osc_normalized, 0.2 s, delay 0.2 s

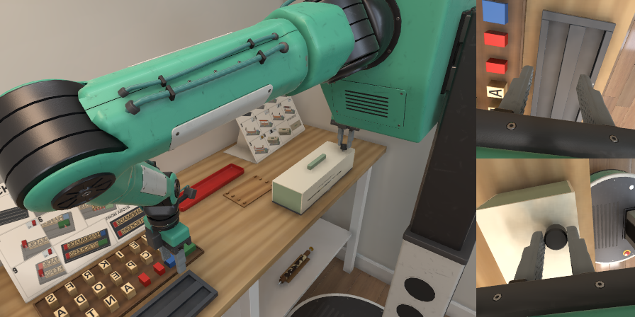R 287 -346 125, -1 -1 -100, -100 0 1, 26. L 330 445 115, -1 0 -100, -100 0 1, 50. Base. Camera -172 723 694, 61 -63 -49, -74 -67 -5

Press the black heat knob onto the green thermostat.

[0.000, 0.000, 0.000, 0.000, 0.000, 0.000, 0.31, 0.000, 0.000, 0.000, 0.000, 0.000, 0.000, 0.10, 0.000, 0.000, 0.000]
